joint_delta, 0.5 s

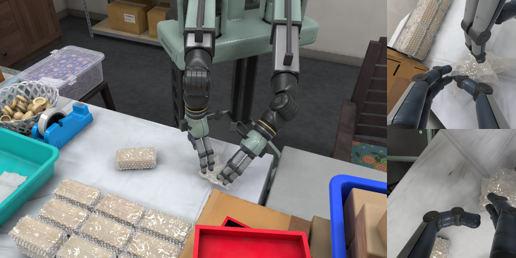R joints 25 83 49 -1 -85 -30, 463 -368 25, -3 0 -100, 100 8 -3, 30, tips 0 27 101, 12 74 145, -12 74 145. L joints -32 77 188 51 -46 -29, 594 -337 37, 19 -78 -60, -76 27 -59, 0, tips 0 8 146, 12 -7 147, -12 -5 148. Torso joints 554. Camera 1093 -623 692, -71 28 -65, 37 93 -1

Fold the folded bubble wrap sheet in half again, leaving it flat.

R495493509488486509485t500500500i500495502m500495502 L506498492524503647500t500487494i500510496m500513494
